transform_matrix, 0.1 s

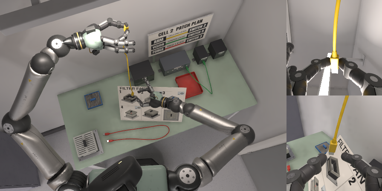R 549 -55 314, 42 86 -30, 91 -39 16, 24, tips 0 -22 145, 23 102 129, 0 20 147, -23 100 131. L 595 -33 897, 27 -96 -9, 96 27 1, 9, tips 0 15 145, 23 -76 146, 0 -12 146, -23 -77 146. Base. Camera 86 -92 1620, 33 1 -94, -6 -100 -3
right matrix: -0.024 0.908 0.417 0.549 0.340 -0.385 0.858 -0.055 0.940 0.163 -0.300 0.314; gripper: 0.024; thumb: 0.000 -0.022 0.145; index: 0.023 0.102 0.129; middle: 0.000 0.020 0.147; ring: -0.023 0.100 0.131
left matrix: -0.019 0.962 0.273 0.595 0.089 0.273 -0.958 -0.033 -0.996 0.006 -0.091 0.897; gripper: 0.009; thumb: 0.000 0.015 0.145; index: 0.023 -0.076 0.146; middle: 0.000 -0.012 0.146; ring: -0.023 -0.077 0.146
base: 0.000 0.000 0.000

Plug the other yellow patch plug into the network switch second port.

right matrix: -0.026 0.908 0.419 0.555 0.341 -0.386 0.857 -0.039 0.940 0.165 -0.300 0.314; thumb: 0.000 -0.022 0.146; index: 0.023 0.103 0.129; ring: -0.023 0.103 0.129
left matrix: -0.020 0.962 0.272 0.596 0.089 0.273 -0.958 -0.032 -0.996 0.006 -0.091 0.897; gripper: 0.000; thumb: 0.000 0.005 0.140; index: 0.023 -0.077 0.146; middle: 0.000 0.004 0.138
